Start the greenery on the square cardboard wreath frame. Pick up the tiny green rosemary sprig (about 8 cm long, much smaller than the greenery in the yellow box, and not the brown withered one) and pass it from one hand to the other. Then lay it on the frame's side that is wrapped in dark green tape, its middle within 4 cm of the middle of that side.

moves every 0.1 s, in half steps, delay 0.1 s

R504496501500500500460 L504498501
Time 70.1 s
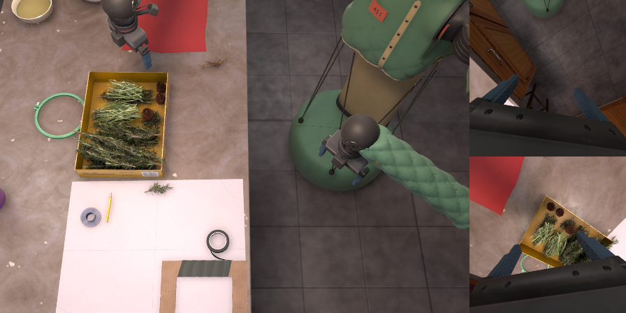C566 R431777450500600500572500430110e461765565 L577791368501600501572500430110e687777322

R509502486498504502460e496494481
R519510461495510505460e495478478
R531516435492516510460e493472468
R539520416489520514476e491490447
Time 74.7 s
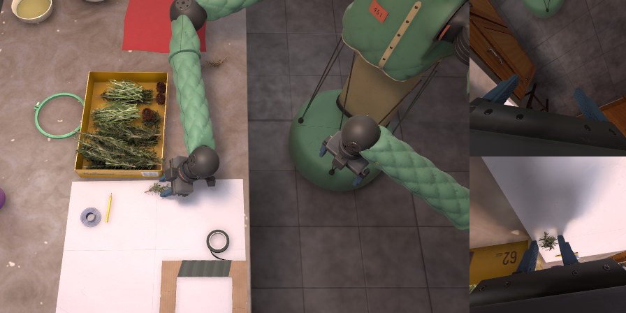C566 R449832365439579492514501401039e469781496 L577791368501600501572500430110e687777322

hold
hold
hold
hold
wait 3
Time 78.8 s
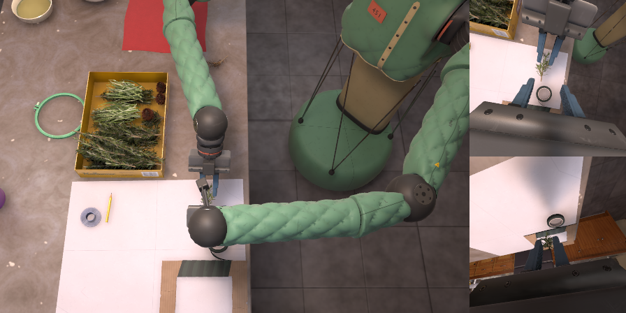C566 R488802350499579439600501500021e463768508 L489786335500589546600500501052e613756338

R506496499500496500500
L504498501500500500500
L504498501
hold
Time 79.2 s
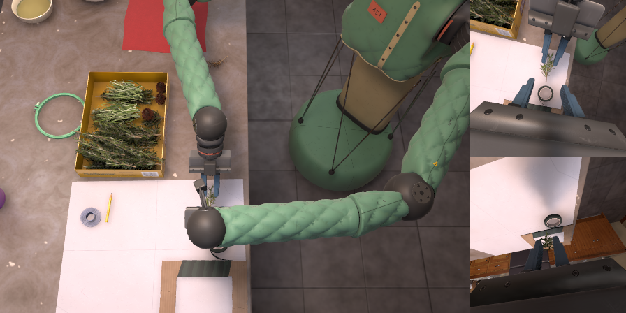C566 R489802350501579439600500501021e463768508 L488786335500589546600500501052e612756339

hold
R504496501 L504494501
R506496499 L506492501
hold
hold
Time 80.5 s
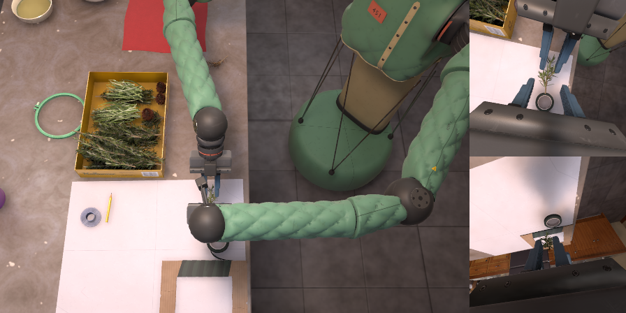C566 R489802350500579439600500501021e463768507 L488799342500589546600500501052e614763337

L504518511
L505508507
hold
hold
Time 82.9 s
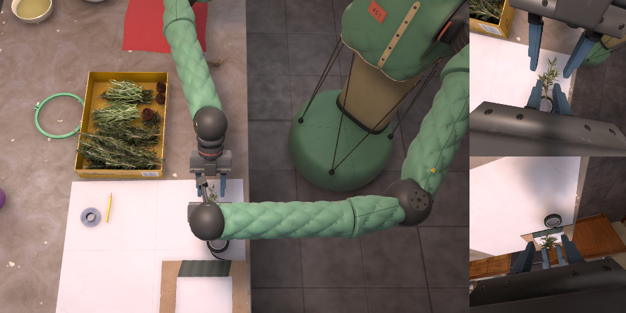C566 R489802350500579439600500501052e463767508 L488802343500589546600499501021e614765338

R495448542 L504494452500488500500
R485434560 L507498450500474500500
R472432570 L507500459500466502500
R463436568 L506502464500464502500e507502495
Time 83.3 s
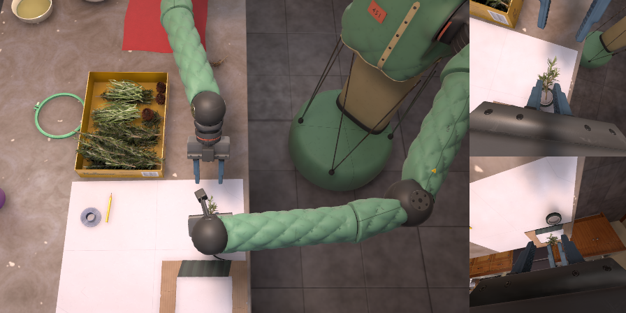C566 R486790361500579439600500501052e460762520 L489802332494588546599499515021e618765336

R456446562 L505504468498464500500e507502497
R453454555 L504502472498464500500
R455462545 L504506474500464500500
R466472534 L504504474500464502500
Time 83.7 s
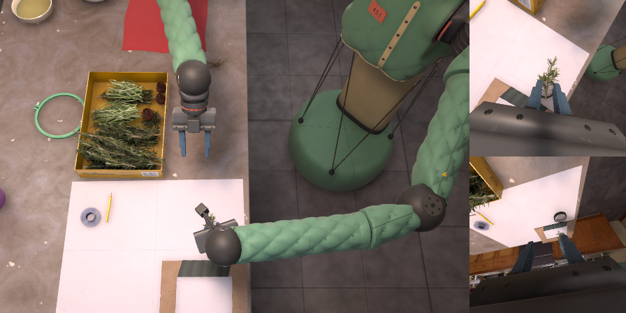C566 R475779374500579438600500501052e459758532 L489803326482589542591499541021e624766333

R481484520 L505506477500464502500
L507504477500464500500
L507506477500464500500
L505506479500464500500e506506499
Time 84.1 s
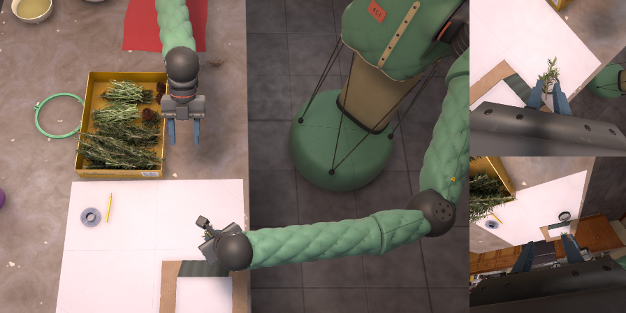C566 R471777377500579439600500501052e458758535 L490804320471589535576499565021e631767330

L505506479500464500500e506504499
L505504479500464502500e504508499
L505508479500462502500e502508498
R504496501 L505508479500464500500
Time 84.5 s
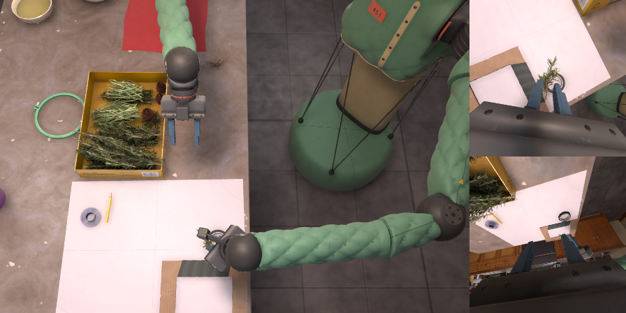C566 R471777377500579439600500501052e458758535 L490807315462589525555500584021e637767328

L505510479500464500500
R502496500 L505514479500464500500
L505522477500464500500
L505528479500464502500
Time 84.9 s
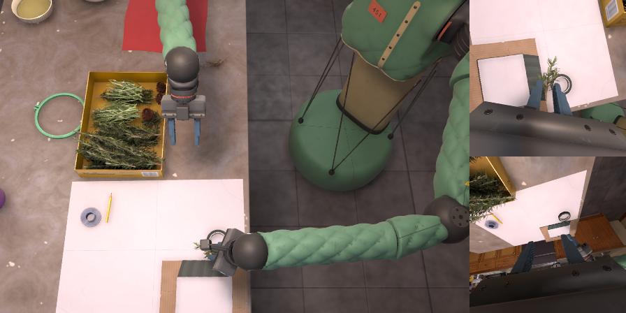C566 R471777377500579439600500501052e458758535 L490810310457589514530499596021e640768327

L502538480500466502500
L498552481498468500500e477520509
L495560487498476500500e477522511
L495558493500488500500
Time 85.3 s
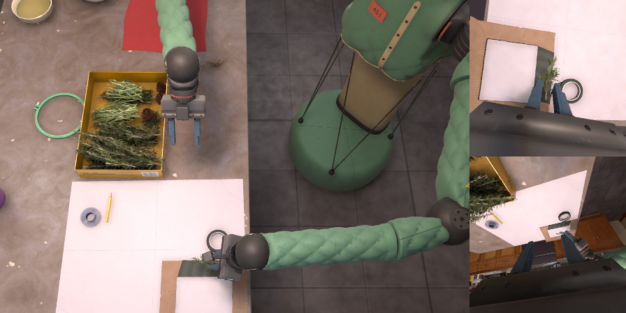C566 R471777377500579439600500501052e458757535 L490822305454589502504500600021e641771327

L497552497500494500500
L498534500
L502516500
L504506501
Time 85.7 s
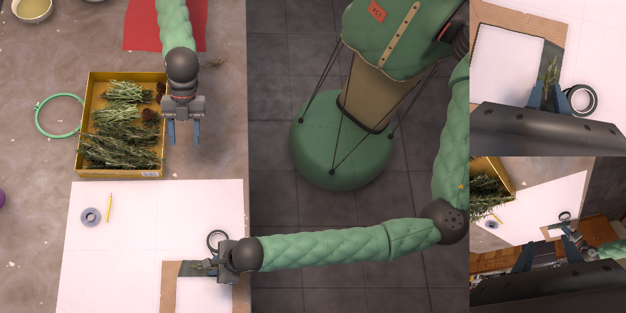C566 R471777377500579439600500501052e458758535 L489831304454589500501500600021e640775328

hold
hold
hold
L502500502500500500524
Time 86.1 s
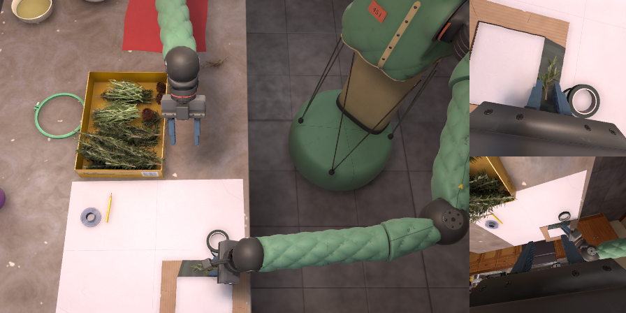C566 R471777378500579439600500501052e458758535 L489831304454589500501500600021e640775328

hold
hold
L504500501
hold
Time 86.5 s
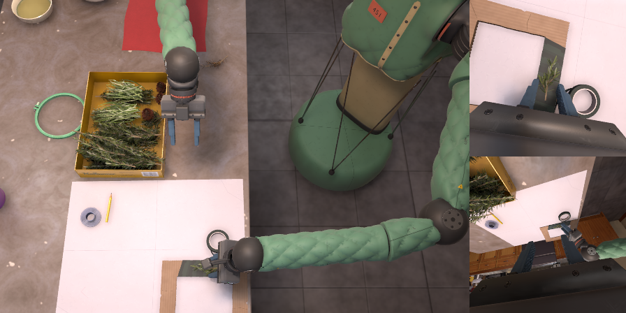C566 R471777377500579439600500501052e458758535 L489832304454589500501500600045e640775328

hold
L508482502
L516462501
L527440500
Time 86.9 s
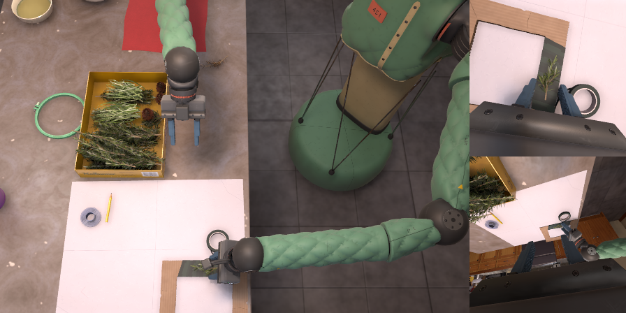C566 R471777377500579439600500501052e458758535 L490830304454589500501500600045e642774327

L537422500e510522500
L541404501e508560508
L545408502e499572514
L539418500e491550512
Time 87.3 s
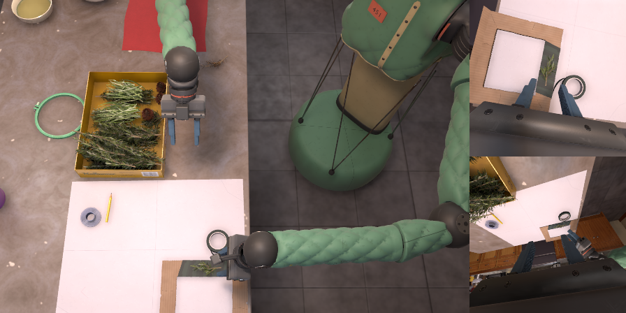C566 R471777378500579439600500501052e458758535 L497812304454589500501500600045e647782327

L529436500e486526509
L518456500e482510506
Le482504506
hold
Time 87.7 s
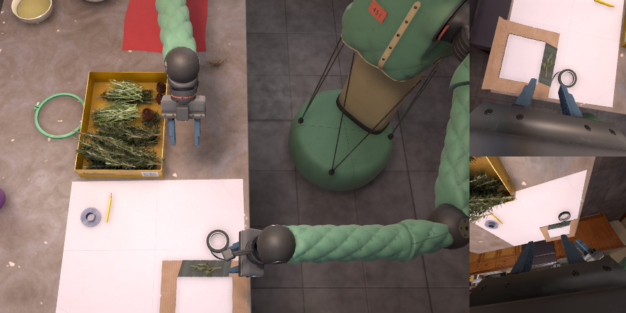C566 R471777377500579439600500501052e458758535 L503800304454589500501500600045e648785327

L502498502
L502496500
hold
hold
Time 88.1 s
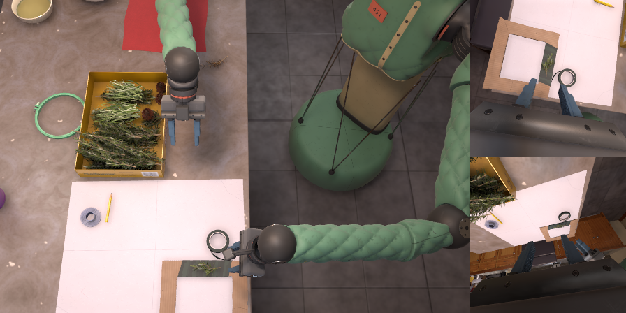C566 R471777377500579439600500501052e458758535 L502800304454589500501500600045e648785327

L502496502
hold
hold
hold
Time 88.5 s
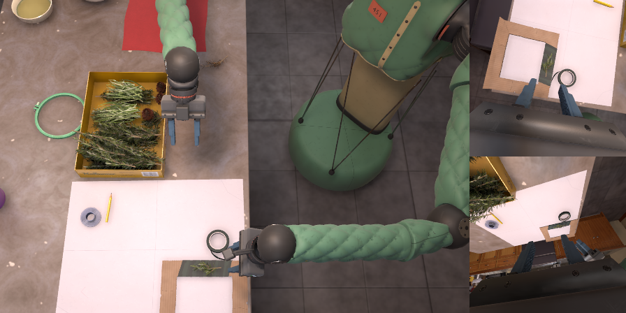C566 R471777377500579439600500501052e458758535 L502800304454589500501500600045e648785327

done
